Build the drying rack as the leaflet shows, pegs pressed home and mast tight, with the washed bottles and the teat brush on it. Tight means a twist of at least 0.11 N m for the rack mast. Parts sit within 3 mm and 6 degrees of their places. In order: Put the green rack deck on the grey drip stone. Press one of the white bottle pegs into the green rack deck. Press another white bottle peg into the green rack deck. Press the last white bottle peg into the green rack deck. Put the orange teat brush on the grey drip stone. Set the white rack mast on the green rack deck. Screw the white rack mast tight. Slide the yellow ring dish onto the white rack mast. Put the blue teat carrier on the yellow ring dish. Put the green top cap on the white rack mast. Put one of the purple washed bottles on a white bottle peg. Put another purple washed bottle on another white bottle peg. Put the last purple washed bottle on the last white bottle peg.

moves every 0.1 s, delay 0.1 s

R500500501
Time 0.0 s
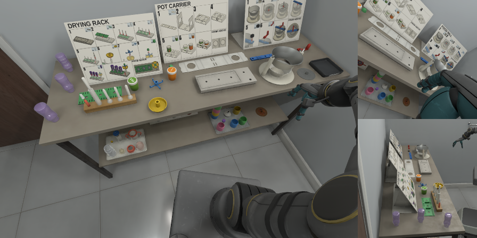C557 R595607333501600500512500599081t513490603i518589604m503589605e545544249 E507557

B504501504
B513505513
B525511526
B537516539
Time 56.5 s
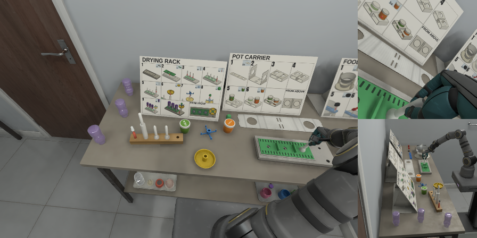C549 R635645340499600503544498590000t514531604i513549605m506538553e574558276 E505550

hold
R499508500
R500509501
hold
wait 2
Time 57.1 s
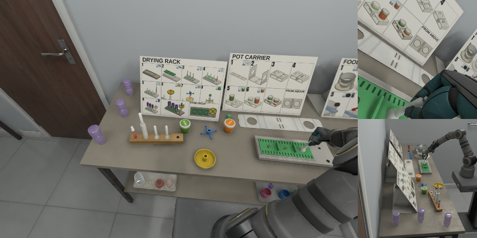C549 R636645341499600503544498590000t514531604i513548605m506538553e575558277 E505550

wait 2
R501502501t501517493i503484493
R500503501t500502500i500498500
R500504500t500499500i500501500
R500504500t500499500i500502500
R500499500t500499499
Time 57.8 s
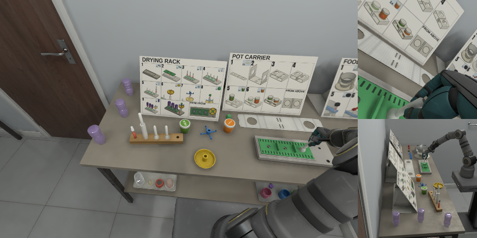C549 R635646340499600502543499590003t514529604i513551605m506538553e574558276 E505550

R500491501t500498500i500502500
R500482501499499499500t500490500i500508500m500500502
R500475501498499499500t500486500i500515500m500499505
R500472500t499487500i499512500m500499504
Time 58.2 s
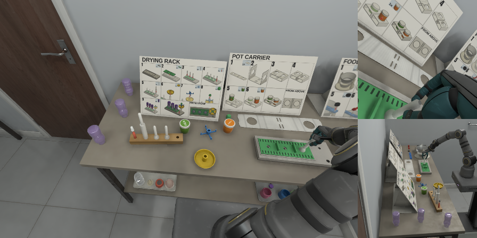C550 R635641340500600501542499591015t513521604i513559605m506538555e571556276 E505550

R499472500498500500500m500500505
R500481500m500500505
Rt500499500
hold
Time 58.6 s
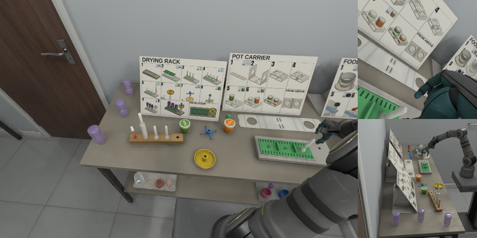C550 R635633340500600500542500591025t513513604i512565605m506537561e568554276 E505550

Rm500500501
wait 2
R494499501500499500500
R488497502
R480495504500498499500
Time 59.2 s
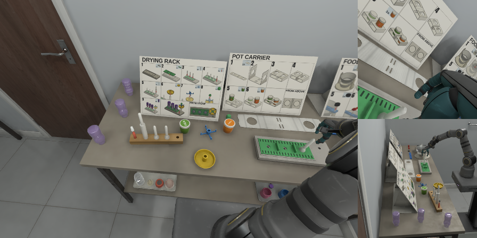C550 R633633340500600500542501591025t513513604i512565605m505537562e567553275 E505550

R472493505500497499500
R463491506500496499500
R455489506500495500500
R449489506500495500500
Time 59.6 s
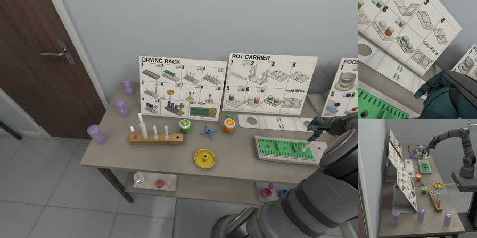C550 R622630342501600500538500592025t513513604i512565605m505537562e560550273 E505550

R445489506500494500500
R442492507500494500500
R442493507500494500500
R441497507500494501500
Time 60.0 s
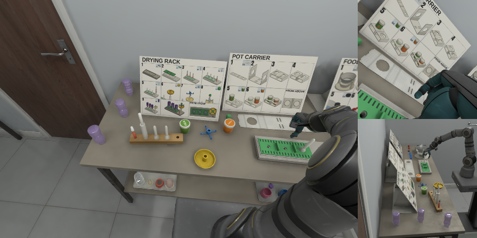C550 R600627345502600500531499595025t513513604i512565605m505537562e550546267 E505550

R441498507500494501500
R441500508499494501500
R441500508499494500500
R442501507499495500500
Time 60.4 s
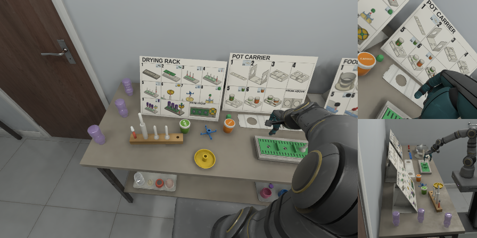C549 R583627347501600500526500597025t513513604i512565605m505537562e542545262 E505550

R442501506500495500500
R442501507500495501500
R441501508500494501500
R441501508500494501500
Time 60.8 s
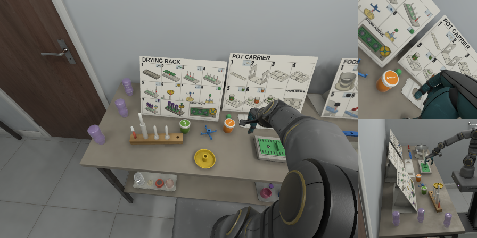C549 R560628350501600500519500598025t513513604i512565605m505537562e537545258 E505550

R442501508500494500500
R442501507500495500500
R442501507500495501500
R442501507500495501500
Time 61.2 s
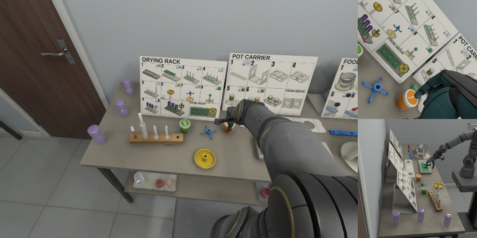C549 R543628352502600500513500599025t513513604i512565605m505537562e533545257 E505550

R442501508500495501500e491501505
R442501508500494500500
R442501507500495501500
R443501507500495501500
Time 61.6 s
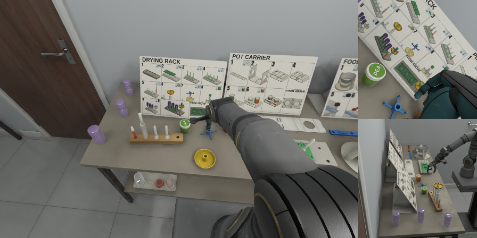C549 R523628354502600500507500600025t513513604i512565605m505537562e530546259 E505550

R444499507500495501500e494501514
R443498507500495501500
R442499507500494501500
R442503506500494501500
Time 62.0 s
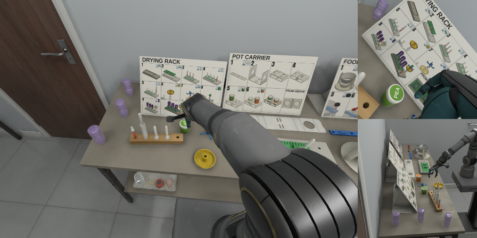C550 R501628357501600500501500600025t513513604i512565605m505537562e526547264 E505550

R446506506500493500500
R456515504
R468524503
R482530502500499501500
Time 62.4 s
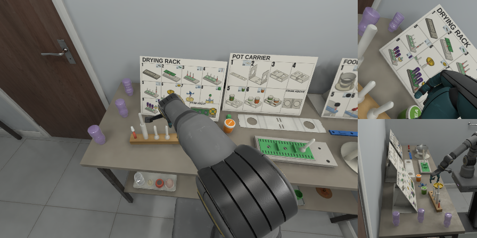C549 R486634359502600500496500600025t513513604i512565605m505537562e514551267 E505550

R493531502
R499527501
R501523501
R502518500
